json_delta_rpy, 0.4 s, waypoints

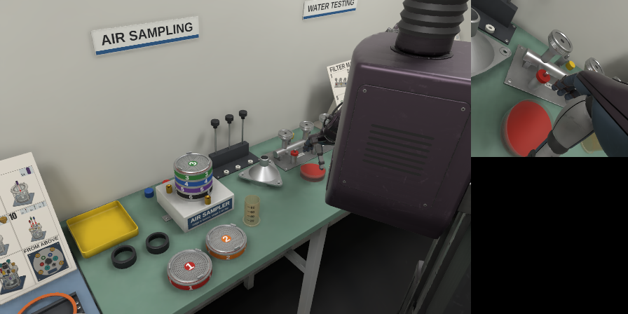R 273 -515 851, 1 -1 -100, 71 -71 1, 81, tips 13 -15 101, 18 94 102, 4 95 103, -10 95 99, -24 92 83. Base. Camera 47 478 1487, 39 -75 -54, -88 -47 1

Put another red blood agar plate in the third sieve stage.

{"arm": {"position": {"x": -0.1, "y": -3.4, "z": -44.5}, "rotation": {"roll": -0.8, "pitch": -0.5, "yaw": -0.1}, "thumb": {"thumb_x": 0.1, "thumb_y": -0.9, "thumb_z": -0.2}, "index": {"index_x": 0.0, "index_y": -0.4, "index_z": -0.2}, "middle": {"middle_x": 0.0, "middle_y": -0.1, "middle_z": 0.2}, "ring": {"ring_x": 0.0, "ring_y": -0.2, "ring_z": 0.1}}}
